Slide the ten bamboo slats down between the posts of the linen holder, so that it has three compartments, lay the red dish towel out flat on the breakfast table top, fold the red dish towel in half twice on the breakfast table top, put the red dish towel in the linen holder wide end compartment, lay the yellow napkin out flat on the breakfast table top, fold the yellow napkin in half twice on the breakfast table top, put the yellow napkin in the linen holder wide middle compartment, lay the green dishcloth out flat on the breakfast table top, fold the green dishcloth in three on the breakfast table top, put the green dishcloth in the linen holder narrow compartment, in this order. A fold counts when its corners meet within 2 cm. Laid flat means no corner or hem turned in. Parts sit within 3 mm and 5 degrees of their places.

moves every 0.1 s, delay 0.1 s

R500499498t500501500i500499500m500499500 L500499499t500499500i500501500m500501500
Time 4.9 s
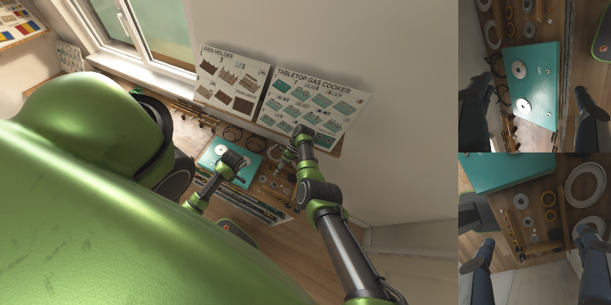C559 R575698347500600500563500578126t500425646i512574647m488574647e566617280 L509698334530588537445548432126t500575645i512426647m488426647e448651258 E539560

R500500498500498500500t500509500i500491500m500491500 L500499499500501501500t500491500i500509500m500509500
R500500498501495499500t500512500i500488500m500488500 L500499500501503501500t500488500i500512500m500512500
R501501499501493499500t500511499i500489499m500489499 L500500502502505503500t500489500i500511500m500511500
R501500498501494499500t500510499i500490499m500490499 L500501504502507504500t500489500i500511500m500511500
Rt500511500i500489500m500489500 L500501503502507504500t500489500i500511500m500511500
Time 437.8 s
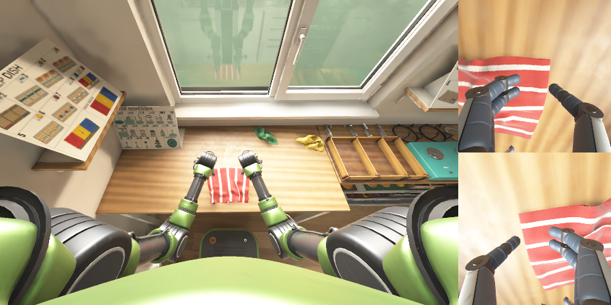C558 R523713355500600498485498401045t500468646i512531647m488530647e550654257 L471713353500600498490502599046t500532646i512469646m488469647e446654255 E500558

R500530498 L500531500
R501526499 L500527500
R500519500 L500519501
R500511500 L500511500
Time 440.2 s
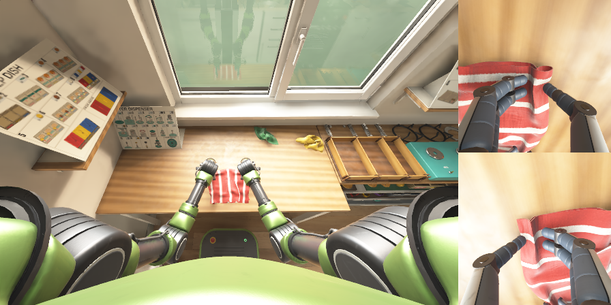C558 R523726351500600499485499401023t500478646i512519646m488519646e550654255 L472726350500600499490501599023t500521645i512481646m488481646e446654253 E500558

Rt500505500i500497501m500496500 Lt500495500i500503501m500504500
Rt500505500i500496501m500495500 Lt500495500i500503501m500504500
Rt500505500i500496500m500495500 Lt500495500i500504500m500504500
Rt500505500i500496500m500495500 Lt500495500i500504500m500504500
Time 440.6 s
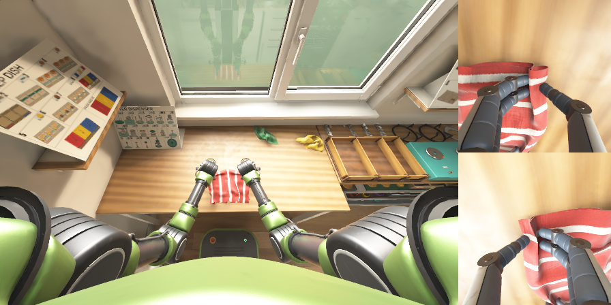C558 R522726351500600499485499401013t500484646i512515646m488514646e550654255 L472726350500600498490502599014t500516645i512484646m488485646e446654253 E500558

Rt500506500i500496500m500495500 Lt500495500i500504500m500504500
Ri500496500m500495500 Lt500494500m500505500
Rt500507499i500495500m500495500 Lt500494500i500504501
Rt500502499i500498500m500494500 Lt500498499i500504500m500501499
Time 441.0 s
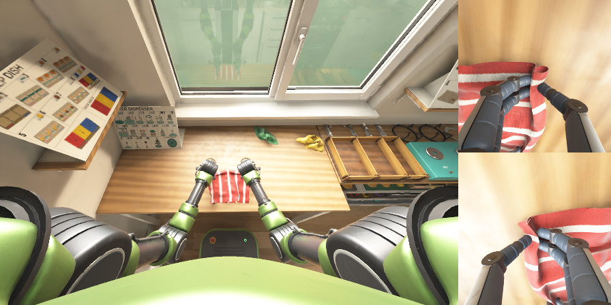C558 R523726351500600499485499401008t500487647i512514647m488511647e550654255 L472726350500600498490502599009t500513647i512487646m488486647e446654253 E500558

Ri500499500m500494500 Li500506500
Rt500507497i500496499m500496498 Lt500491496i500505498m500505498
Rt500519492i500488495m500488494 Lt500480491i500512495m500514495
Rt500528484i500480490m500480489 Lt500470483i500520490m500521490
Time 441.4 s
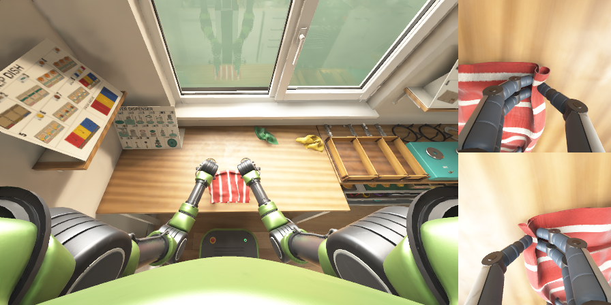C558 R522726351500600499485499401003t500489645i512511646m488508647e550654255 L472726350500600498489502599006t500512646i512488646m488489646e446654253 E500558

Rt500529482i500478489m500477488 Lt500468481i500523489m500522490
Lt500472483
Rt500526483 Lt500474484
Ri500481490 Lm500521490
hold
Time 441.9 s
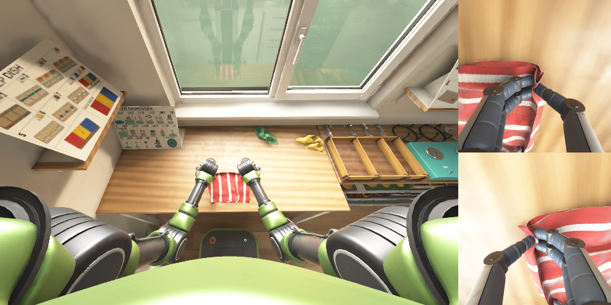C558 R522726351500600499485499401000t500493644i512508645m488507646e550654255 L472726350500600499490501599000t500506644i512490646m488491645e446654253 E500558

Rt500526484m500478488
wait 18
R500496496 L499497496
R499490495 L499489495
R499479492 L498480493
R500470490 L499471492
R501465487 L499465491
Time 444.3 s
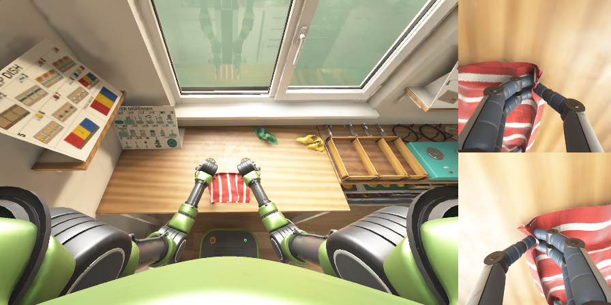C558 R522723349500600499485498401000t500493644i512508645m488507646e551654253 L471723349500600498490502599000t500506643i512490646m488491645e446654251 E500558

R502463485 L499462491
R502463485 L500461489
R501463486 L500462487
R501464485 L500463484
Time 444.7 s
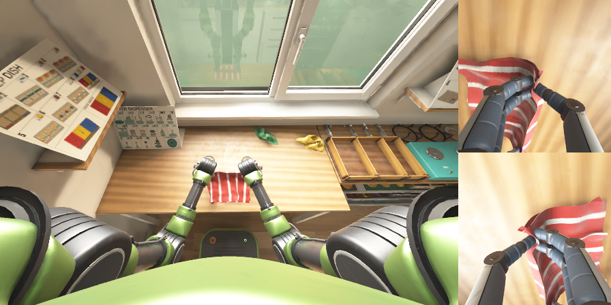C558 R523712346500600499485499401000t500493644i512508645m488507646e553654249 L471712346500600499489501599000t500506643i512490646m488491646e444654248 E500558

R500465484 L500463482
R500464482 L499464479
R500464480 L498465478
R501463480 L498466478
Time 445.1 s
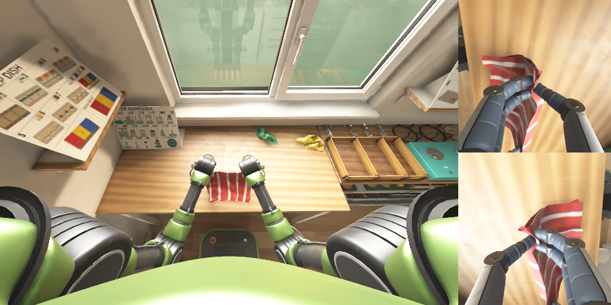C558 R523702342500600499485499401000t500493644i512508645m488507646e554654245 L471702342500600499490501599000t500506643i512490646m488491646e443654244 E500558

R501464480 L498467478
R502465480 L499466478
R501466479 L499465478
R500466478 L499464477
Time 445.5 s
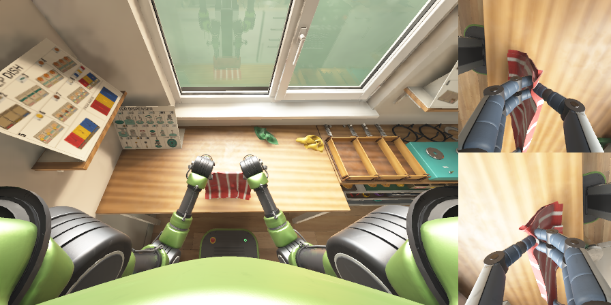C558 R523691336500600499486499401000t500493644i512508645m488507646e556654242 L471691335500600499490501599000t500506643i512491646m488491646e441654240 E500558

R500466477 L498464477
R500466477 L498464477
R500465477 L497465478
R500465478 L498465478
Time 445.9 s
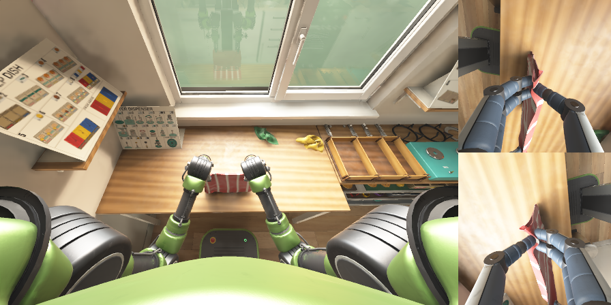C558 R523679328500600499485499401000t500493644i512508645m488507646e557654239 L470678328500600499490501599000t500506644i512491646m488491646e440654237 E500558

R500466479 L498466480
R500470482 L499471482
R500475486 L500477486
R500484491 L500485491
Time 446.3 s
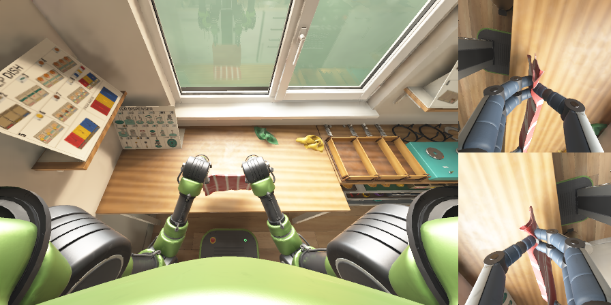C558 R523668322500600499486499401000t500493644i512508645m488507646e557654239 L470668321500600499490501599000t500506644i512491646m488491646e439654237 E500558

hold
hold
hold
hold
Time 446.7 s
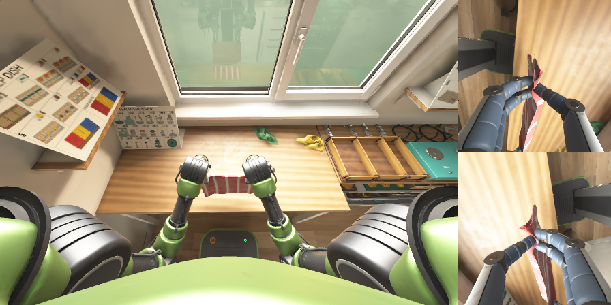C558 R523665320500600499485499401000t500493644i512508645m488507646e557654240 L470664319500600498490502599000t500506644i512491646m488491646e439654237 E500558

hold
hold
hold
hold
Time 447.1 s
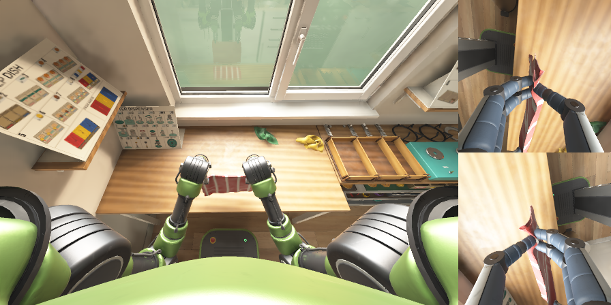C558 R523664320500600498485498401000t500493644i512508645m488507646e557654240 L470664319500600498490502599000t500506644i512491646m488491646e440654237 E500558

hold
hold
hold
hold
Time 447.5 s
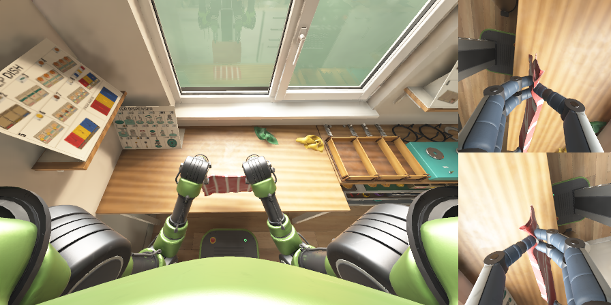C558 R523664320500600498485498401000t500493644i512508645m488507646e557654240 L470664319500600498490502599000t500506644i512491646m488491646e440654237 E500558

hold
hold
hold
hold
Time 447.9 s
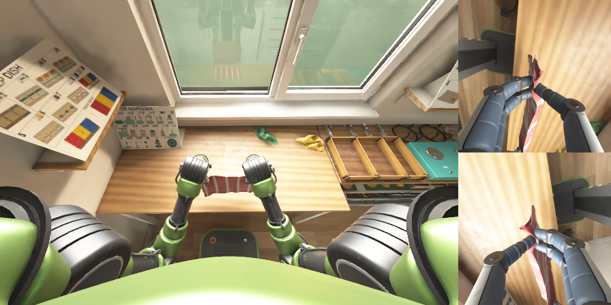C558 R523664320500600498485498401000t500493644i512508645m488507646e557654240 L470664319500600498490502599000t500506644i512491646m488491646e440654237 E500558

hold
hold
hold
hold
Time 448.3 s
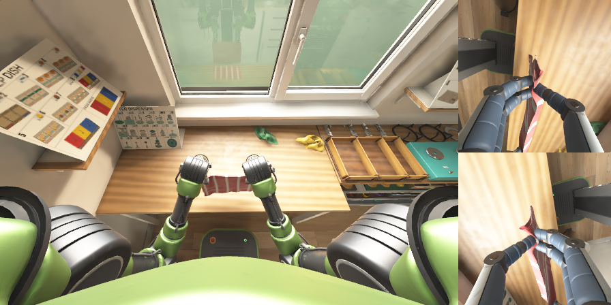C558 R523664320500600498485498401000t500493644i512508645m488507646e557654240 L470664319500600498490502599000t500506644i512491646m488491646e440654237 E500558

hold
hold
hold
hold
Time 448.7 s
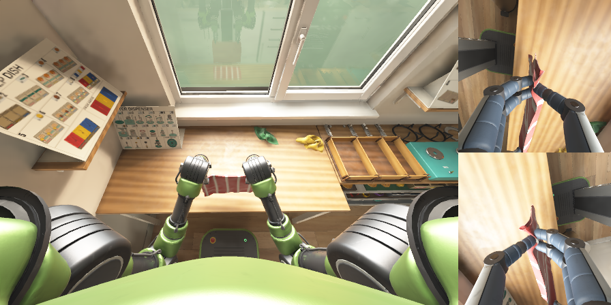C558 R523664320500600498485498401000t500493644i512508645m488507646e557654240 L470664319500600498490502599000t500506644i512491646m488491646e440654237 E500558

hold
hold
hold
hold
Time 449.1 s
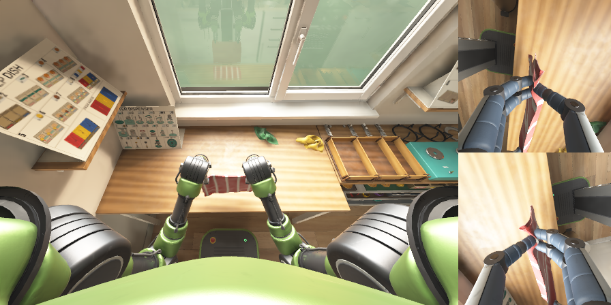C558 R523664320500600498485498401000t500493644i512508645m488507646e557654240 L470664319500600498490502599000t500506644i512491646m488491646e440654237 E500558

R501501497 L500502497
R501502494 L500503494
R501504488 L501505488
R501506483 L501507483
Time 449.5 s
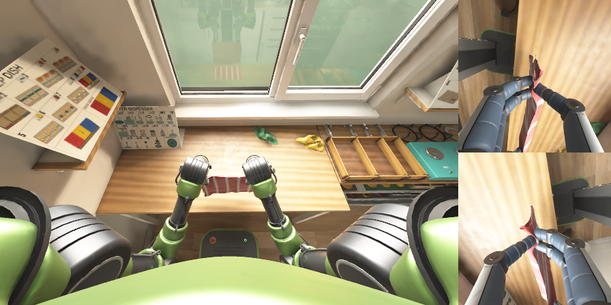C558 R523665319500600498485498401000t500493644i512508645m488507646e557654239 L470665318500600498490502599000t500506644i512491646m488491646e439654237 E500558

R501509477 L500509478
R501512473 L500511474
R501514470 L500512471
R500514469 L500513469
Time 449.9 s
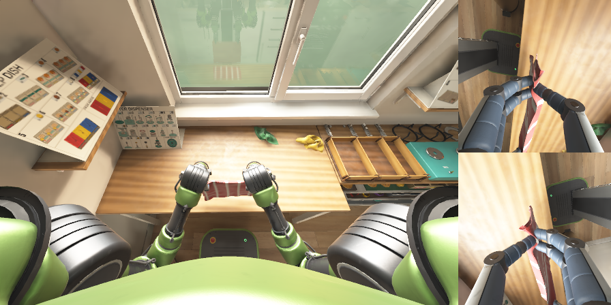C558 R523668312500600499485499401000t500493644i512508645m488507646e562653234 L471667312500600498490502599000t500506644i512491646m488491646e435653231 E500558

R500514469 L500514469
R500514470 L499514470
R499514471 L499514470
R499514471 L498514469
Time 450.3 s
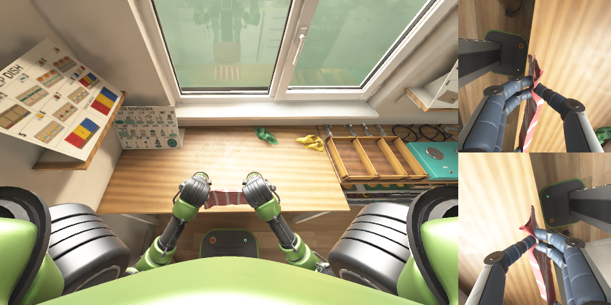C558 R523672303500600499485499401000t500493644i512508645m488507646e570651226 L471672303500600498490502599000t500506643i512491646m488491646e427650223 E500558

R499515471 L499514470
R500517471 L499515471
R500522475 L500519476
R500526481 L500525481
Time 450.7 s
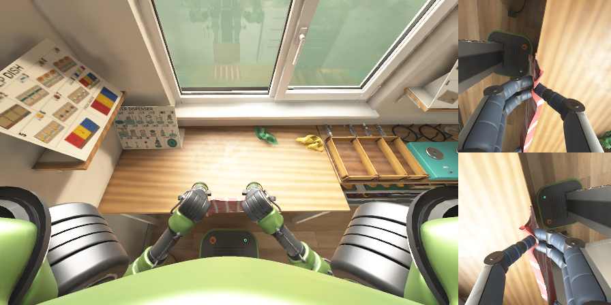C558 R523677294500600499485499401000t500493644i512508645m488507646e579648222 L470676293500600498490502599000t500506643i512491646m488491646e418646217 E500558

R500530487 L500530487
R500532491 L500533491
R501533493 L499534494
R502534494 L499534495
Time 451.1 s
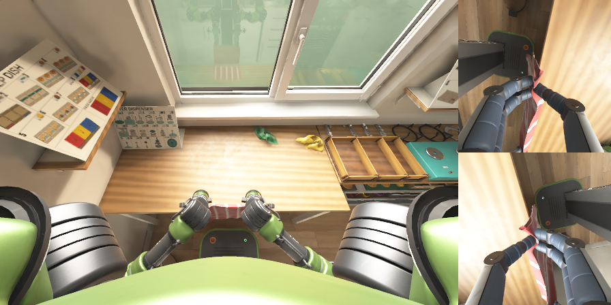C558 R523685290500600499485499401000t500493644i512508645m488507646e586645220 L470685289500600498490502599000t500506643i512491646m488491646e411643215 E500558

R502535495 L499534495
R501535496 L500534496
R499536498 L500534496
R498535500 L500534497
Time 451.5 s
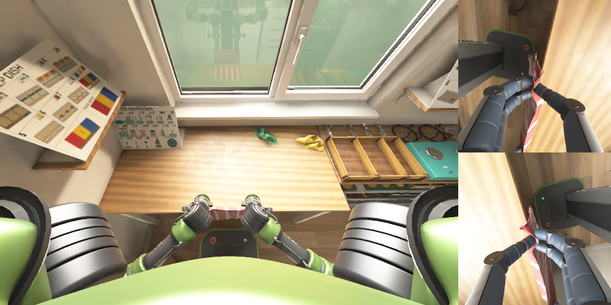C558 R523696288500600499485499401000t500493644i512508645m488507646e588644219 L470695288500600498490502599000t500506643i512491646m488491646e408642214 E500558

R499534505 L501533502
R500531511 L501531509
R500528517 L501529517
R500525521 L500526521
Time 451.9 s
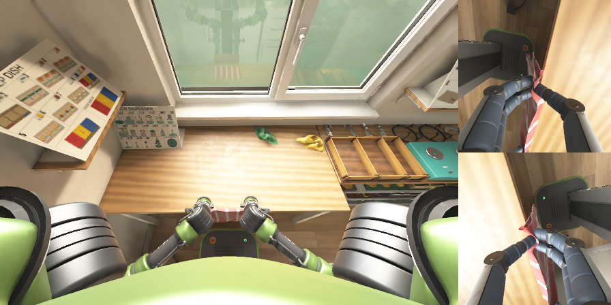C558 R523706290500600498485498401000t500494644i512508645m488507646e587644219 L471705289500600498490502599000t500506643i512491646m488491646e409642214 E500558

R500522523 L499523525
R500519525 L499521526
R501515527 L499516529
R501512530 L500512530
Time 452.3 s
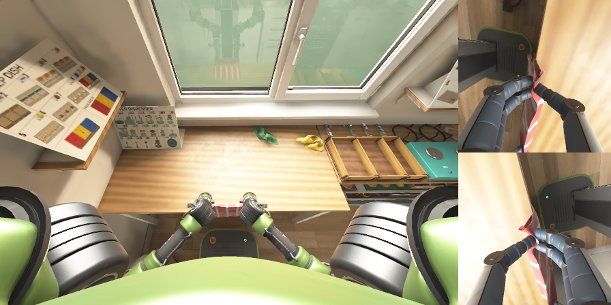C558 R522713297500600498485498401000t500494644i512508645m488507646e580647219 L471713297500600498490502599000t500506643i512491646m488491646e416645214 E500558

R501508532 L500507531
R502505534 L500505532
R501503534 L500503532
R501503534 L499503532
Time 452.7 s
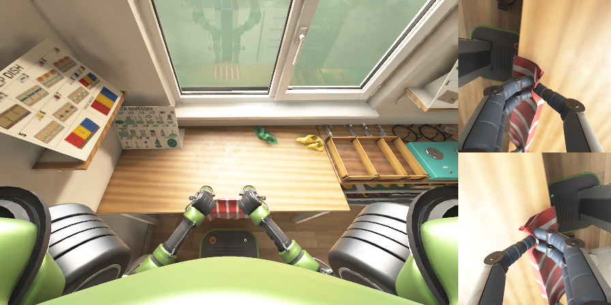C558 R523716307500600498485498401000t500494644i512508645m488507646e572649222 L471715306500600498490502599000t500506643i512491646m488491646e425648218 E500558

R500503534 L499502532m500521489
R500502533 L500502533
R501502532 L500503533
R501501531 L500504533
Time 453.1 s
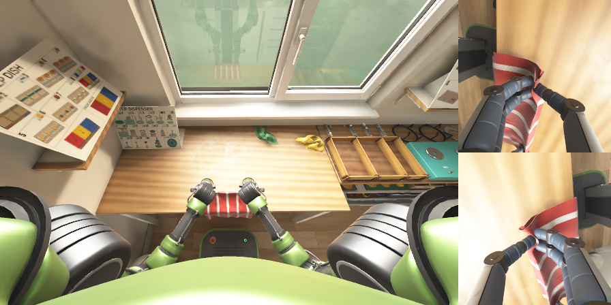C558 R523717318500600498485498401000t500494644i512508645m488507646e565652227 L471716317500600498490502599000t500506643i512491646m488491646e431651223 E500558

R501502530 L500505534
R502502531 L501505534
R501503532 L501505534
R501504533 L502505533
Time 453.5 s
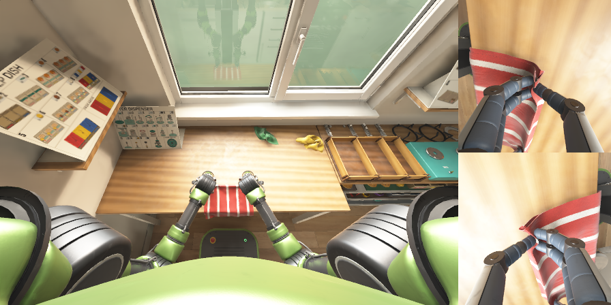C558 R523718328500600498485498401000t500494644i512508645m488507646e560654234 L471718327500600498490502599000t500506643i512491646m488491646e437653231 E500558

R500506533 L500506531
R500507533 L499506530
R500507532 L499506530
R500507532 L499505530
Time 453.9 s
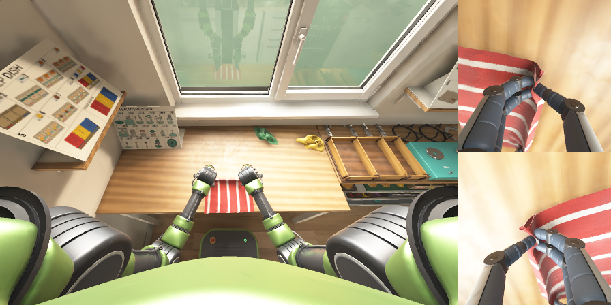C558 R523720338500600498485498401000t500494644i512508645m488507646e555654242 L471720337500600498490502599000t500506643i512491646m488491646e441654240 E500558

R501506531 L499505531
R501505531 L499505532
R501505531 L500505532
R500505531 L501506532
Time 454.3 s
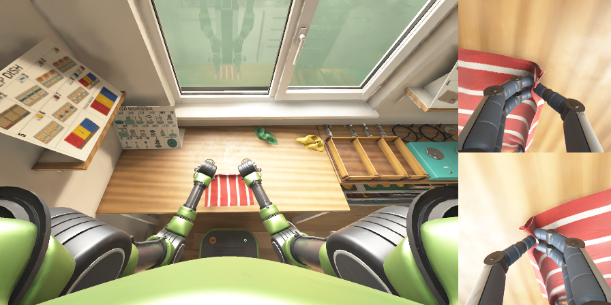C558 R523722349500600498485498401000t500494644i512508645m488507646e552654251 L471722347500600498490502599000t500506643i512491646m488491646e445654249 E500558

R500505528 L500506529
R500505524 L500505526
R500504518 L500503520
R500502513 L500502514
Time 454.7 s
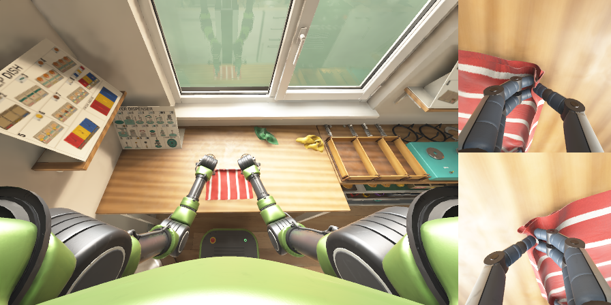C558 R523724357500600498485498401000t500494644i512508645m488507646e549653260 L471724356500600498490502599000t500506643i512491646m488491646e447653258 E500558

R500501508 L500501508
hold
hold
hold
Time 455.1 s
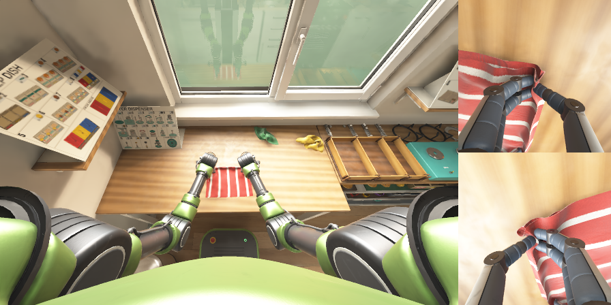C558 R523725360500600498485498401000t500494644i512508645m488507646e548653263 L471725360500600498490502599000t500506643i512491646m488491646e448653261 E500558

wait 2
R501502499 L500503499
R501504499 L499505498
R501505499 L499505498
L499504498
hold
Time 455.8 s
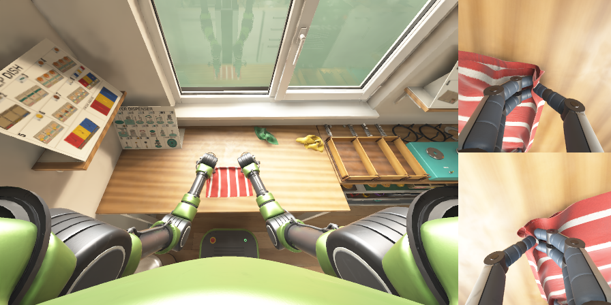C558 R523726360500600499485499401000t500494644i512508645m488507646e548653263 L471726360500600498490502599000t500506643i512491646m488491645e448653262 E500558

hold
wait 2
Lt500510501
Lt500520503
Lt500526505
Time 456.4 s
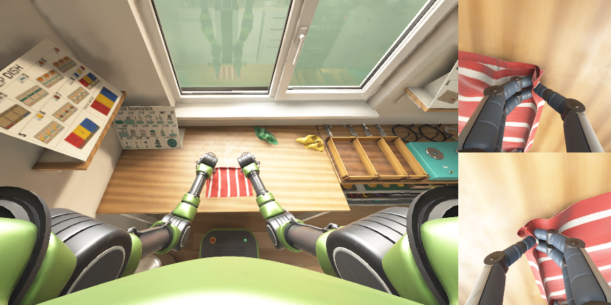C558 R523726361500600499485499401000t500494644i512508645m488507646e548653264 L471726360500600499490502599000t500508644i512492646m488493645e448653262 E500558

Lt500527503
Lt500527502
Lt500525499
Lt500521498
